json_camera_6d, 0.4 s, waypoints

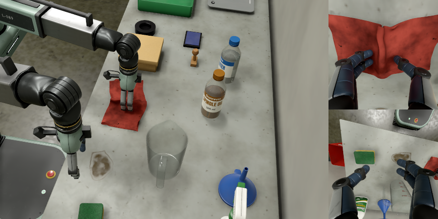R -223 129 947, -6 65 76, -9 -76 64, 61, tips 0 -40 146, 12 38 147, -12 39 147. L -124 -30 1315, -6 67 74, 10 -74 67, 46, tips 0 32 146, 12 -31 146, -12 -31 146. Camera 991, 6 -66 -75
{"right": {"position": [-0.223, 0.129, 0.947], "rotation": [-0.995, 0.030, -0.100, -0.088, -0.760, 0.644], "gripper": 0.061, "thumb": [0.000, -0.040, 0.146], "index": [0.012, 0.038, 0.147], "middle": [-0.012, 0.039, 0.147]}, "left": {"position": [-0.124, -0.030, 1.315], "rotation": [-0.993, -0.112, 0.020, 0.097, -0.735, 0.671], "gripper": 0.046, "thumb": [0.000, 0.032, 0.146], "index": [0.012, -0.031, 0.146], "middle": [-0.012, -0.031, 0.146]}}

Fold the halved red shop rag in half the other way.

{"right": {"position": [-0.223, 0.129, 0.947], "rotation": [-0.994, 0.030, -0.100, -0.088, -0.760, 0.644], "gripper": 0.061, "thumb": [0.000, -0.040, 0.146], "index": [0.012, 0.039, 0.147], "middle": [-0.012, 0.039, 0.147]}, "left": {"position": [-0.125, -0.028, 1.317], "rotation": [-0.993, -0.113, 0.020, 0.097, -0.735, 0.671], "gripper": 0.023, "thumb": [0.000, 0.020, 0.145], "index": [0.012, -0.019, 0.146], "middle": [-0.012, -0.018, 0.147]}}
